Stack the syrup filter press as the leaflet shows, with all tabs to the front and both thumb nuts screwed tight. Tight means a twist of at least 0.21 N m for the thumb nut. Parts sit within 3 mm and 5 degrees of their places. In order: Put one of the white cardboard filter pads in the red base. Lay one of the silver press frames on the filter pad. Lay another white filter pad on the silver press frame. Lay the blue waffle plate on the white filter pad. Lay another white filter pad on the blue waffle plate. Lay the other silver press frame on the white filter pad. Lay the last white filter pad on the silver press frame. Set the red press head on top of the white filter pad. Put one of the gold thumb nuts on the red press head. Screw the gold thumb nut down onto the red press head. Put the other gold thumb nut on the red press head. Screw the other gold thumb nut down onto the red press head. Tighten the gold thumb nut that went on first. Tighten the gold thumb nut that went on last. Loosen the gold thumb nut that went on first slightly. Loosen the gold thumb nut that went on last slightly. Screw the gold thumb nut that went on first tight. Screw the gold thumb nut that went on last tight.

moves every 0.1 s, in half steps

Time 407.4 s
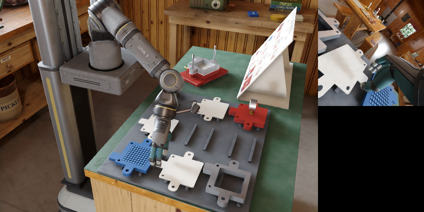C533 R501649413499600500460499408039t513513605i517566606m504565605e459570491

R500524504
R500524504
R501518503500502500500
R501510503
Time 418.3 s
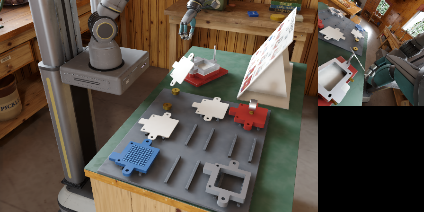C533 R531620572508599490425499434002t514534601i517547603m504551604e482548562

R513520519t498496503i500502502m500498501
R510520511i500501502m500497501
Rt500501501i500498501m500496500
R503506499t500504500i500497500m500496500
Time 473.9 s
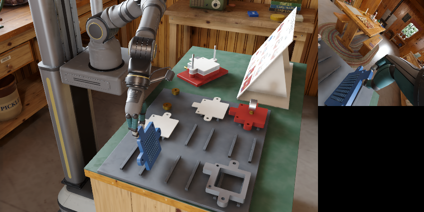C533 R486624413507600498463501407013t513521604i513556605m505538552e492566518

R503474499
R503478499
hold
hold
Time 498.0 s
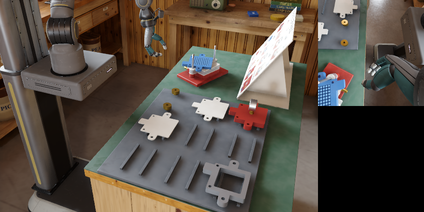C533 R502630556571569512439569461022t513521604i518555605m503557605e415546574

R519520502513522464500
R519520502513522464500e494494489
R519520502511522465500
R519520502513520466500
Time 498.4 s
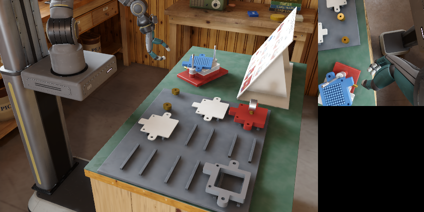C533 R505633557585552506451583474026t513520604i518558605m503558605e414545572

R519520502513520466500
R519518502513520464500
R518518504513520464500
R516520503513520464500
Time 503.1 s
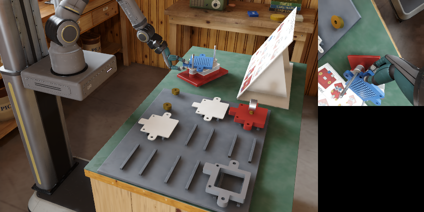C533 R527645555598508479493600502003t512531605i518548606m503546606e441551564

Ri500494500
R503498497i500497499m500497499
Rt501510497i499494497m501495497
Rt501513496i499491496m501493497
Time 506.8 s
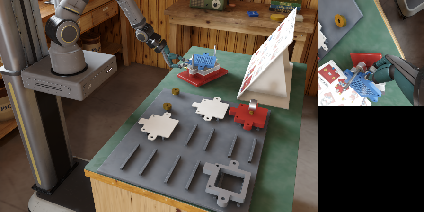C533 R527643555598502479498600501000t513535605i518545606m504546607e441549562

R498494499500500496500
R498494499499500493500
R498494499
R500494500499500493500
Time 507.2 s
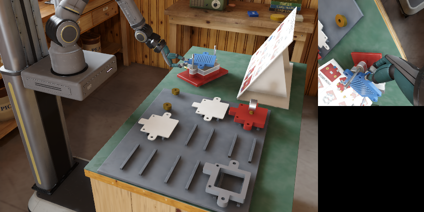C533 R527642555598499479501600501000t513535605i518544605m504547607e441549562

hold
R500494500499500493500
hold
hold
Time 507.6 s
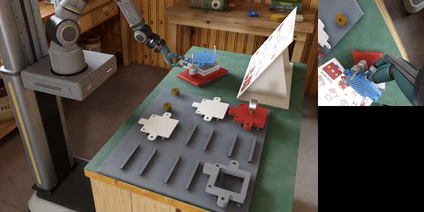C533 R527641556598496480504600500000t513535605i518544605m504547607e441550562

hold
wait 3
R501494498501504498500
R502490501503506499500t507538475i497476486
R501488503503506499500
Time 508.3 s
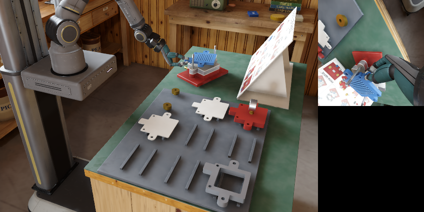C533 R527641556597496477504600500000t513535605i518545605m504547607e441550563

R499488502503506499500
R499488502503506499500
R501488503502508501500
R500488504502508501500
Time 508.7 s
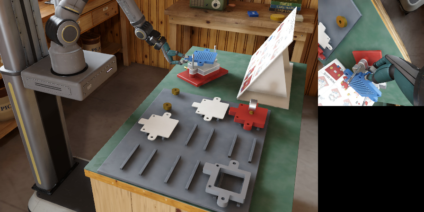C533 R527639556596497474503600501000t513535605i518545605m504547607e440549563

R499488506502508501500
R499488506502506501500
R500488504502506501500
R498488504503508499500
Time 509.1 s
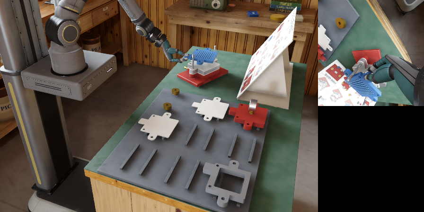C533 R527638558595498470502600502000t513535605i518545605m504547607e438549563

R498486504503508499500
R498478504503508499500
R500472504502508501500
R502468505500510500500
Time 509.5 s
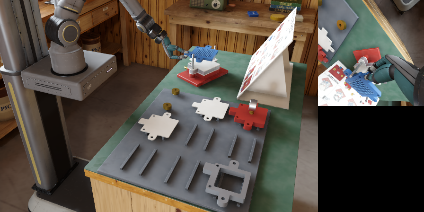C533 R527634558594499465502600503000t513535605i518545605m504547607e437547563

R503466508501510498500
R502464505501510498500
R502464505501510498500
R500474504501512498500
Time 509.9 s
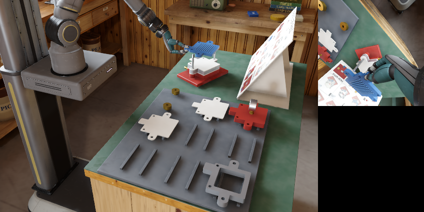C533 R527628560591499459502600503000t513535605i518545605m504547607e435546561

R501484507501514498500
R503492508499516497500
R504496511498516499500
R504498511500518500500
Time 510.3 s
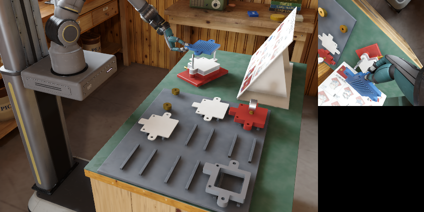C533 R527627561587499451502600502000t513535605i518545605m504547607e436547563

R503498512501518498500
R505498513501518498500
R505498513501518498500
R504496511501518498500
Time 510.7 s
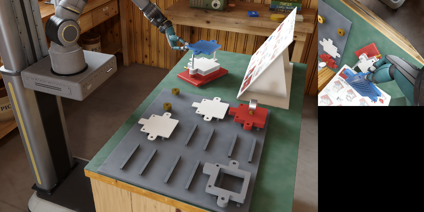C533 R528627564581499442503600502000t513535605i518545605m504547607e439550565

R504496511501518498500
R504498511499518497500
R504498511498518499500
R504500511498518499500
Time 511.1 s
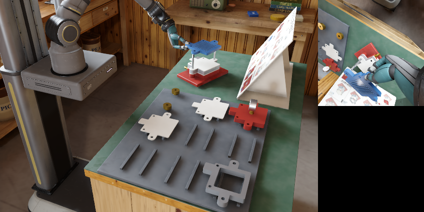C533 R529627566575499433503600502000t513535605i518545605m504547607e442553568

R503498512500516500500
R502500510501512498500
R502500505501508498500
hold
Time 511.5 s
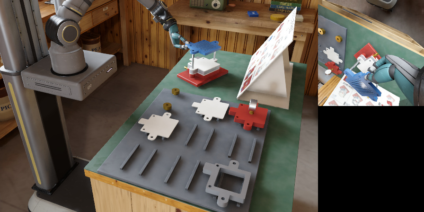C533 R529627567570499428503600502000t513535605i518545605m504547607e444556569

hold
hold
hold
Ri497477487m501481489
hold
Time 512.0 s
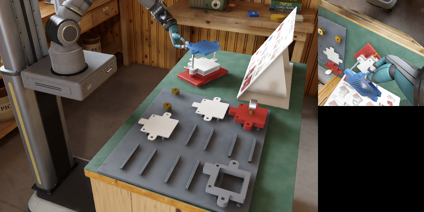C533 R529627567569499428503600502000t513535605i518545606m503546607e444556570

hold
R500500500498502499500
R502502501496500498500
R503506499495500498500
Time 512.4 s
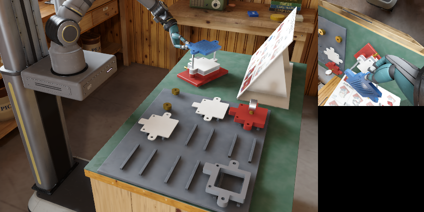C533 R529628568569498428503600501000t513535605i518545606m503546607e444557570

hold
R501502498
hold
hold
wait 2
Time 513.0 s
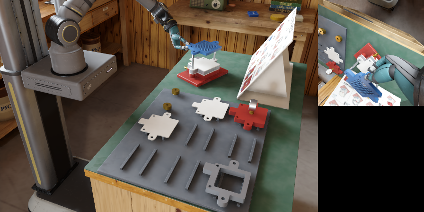C533 R529629568569497428503600499000t513535605i518545606m503546607e445558571

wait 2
R501498498498502499500
hold
R501498498498502499500
R499498497498502499500
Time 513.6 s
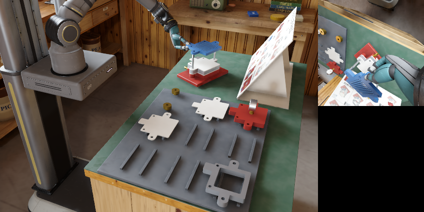C533 R529629568569497427503600499000t513535605i518545606m503546607e445558571

R499500497497504501500
hold
hold
R500498500
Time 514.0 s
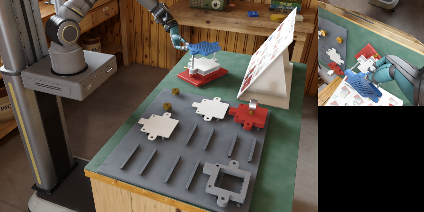C533 R529629568567497426502600498000t513535605i518545606m503546607e446559571

hold
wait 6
R500498496
R501498494
hold
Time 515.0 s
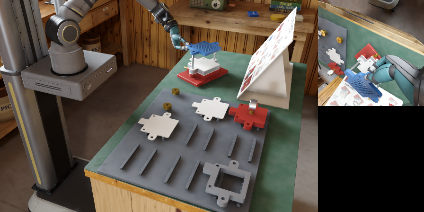C533 R529629568567497426502600497000t513535605i518545606m503546607e446559571

hold
R499500497
R499502497
R500504496
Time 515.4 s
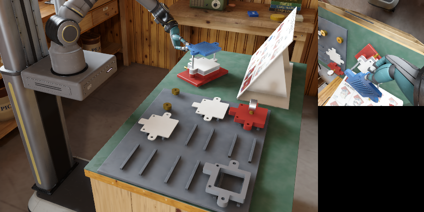C533 R529629567567497426502600498000t513535605i518545606m503546607e446559571

R500504496
hold
R497502497
R497502497
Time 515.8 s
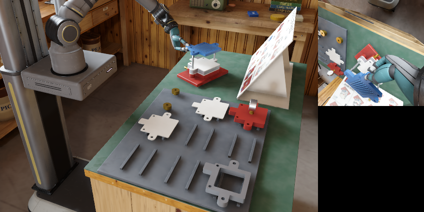C533 R529630567567497426502600497000t513535605i518545606m503546607e446559571

R499504497
R499502497
hold
hold
hold
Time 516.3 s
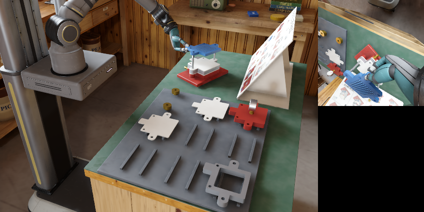C533 R529631567567497426502600497000t513535605i518545606m503547607e446560572

R500498500500502500500
R502498501500504500500
hold
R504498502
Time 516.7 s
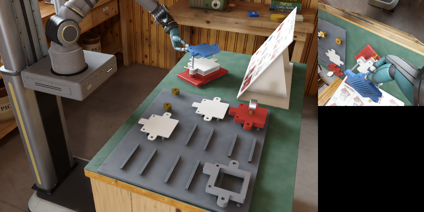C533 R529631567566497425502600497000t513535605i518545606m503546607e447560572

hold
hold
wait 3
R501502498
R501506498
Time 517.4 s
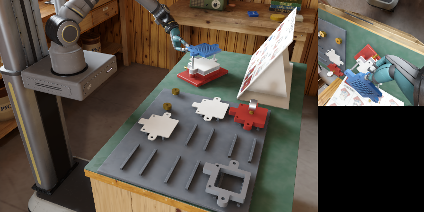C533 R529631568566497425502600497000t513535605i518545606m503546607e447561572

R501512498
R499516497
R499520497
R499520497e500512511
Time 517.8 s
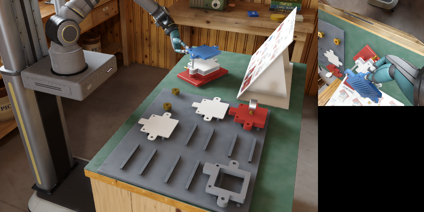C533 R529634568566497425502600497000t513535605i518545606m503546607e448562573

R501520498501498498500
R499520497
R499520497t505538474
R499522497
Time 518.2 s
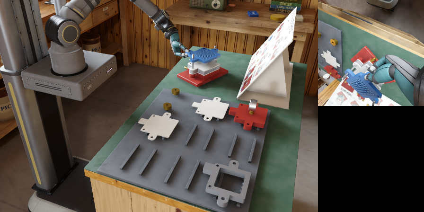C533 R529637568567497426502600498000t513535605i518545606m503546607e448564574

R499522497
R499522497
R501520498
R501518498501500498500
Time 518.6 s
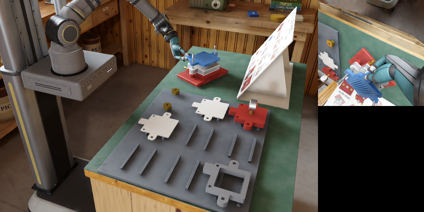C533 R529642568567497426502600498000t513535605i518545606m503546607e449566575

R501514498
R501510498
hold
hold
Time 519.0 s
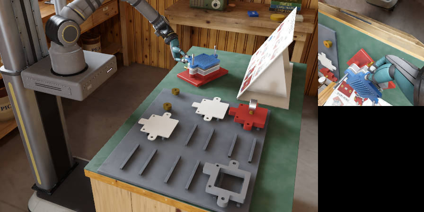C533 R529644568567497426502600498000t513536605i518545606m503546607e450567576

hold
R499502497500500500500t503530483i498483492m502485492
R500504496t501511496i499494498m501495498
Rt500499500i500501500m500501500
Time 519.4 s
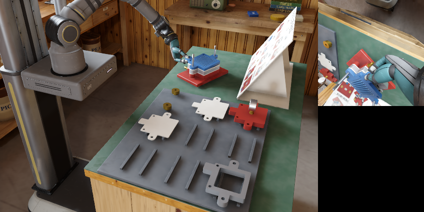C533 R529644568567497426502600498000t513535605i518546606m502547608e450568576

Rt500499500i501501500
Rt500498499i501502499m500502499
R501498498t500497499i500502499m500503499
Rt500494500i500505499m500506499
